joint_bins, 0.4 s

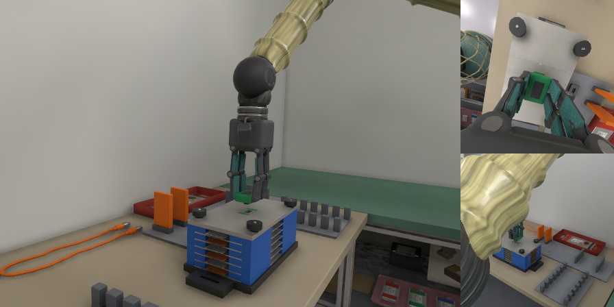R joints 118 13 37 101 -61 -43 -13, 729 -16 973, 1 3 -100, 96 -27 0, 37. Torso joints 772. Base. Camera 596 612 1130, 27 -96 -13, -96 -27 3

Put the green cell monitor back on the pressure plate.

124 125 126 126 128 130 128 67 128 128 128 128
